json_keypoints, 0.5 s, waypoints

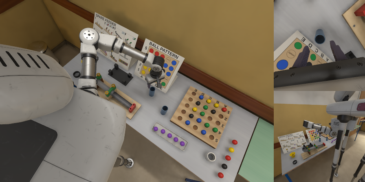R 621 -188 909, 0 0 -100, -71 71 0, 58. Base. Camera 129 -273 1770, 42 18 -89, 37 -93 -1
{"arm": {"points": [621.1, -187.9, 1029.0, 648.6, -215.2, 908.9, 593.0, -159.9, 909.2]}, "base": [0.0, 0.0, 0.000]}

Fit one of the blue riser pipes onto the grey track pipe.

{"arm": {"points": [620.0, -187.0, 940.5, 647.4, -214.3, 820.3, 591.8, -159.0, 820.7]}, "base": [0.0, -0.2, 0.000]}
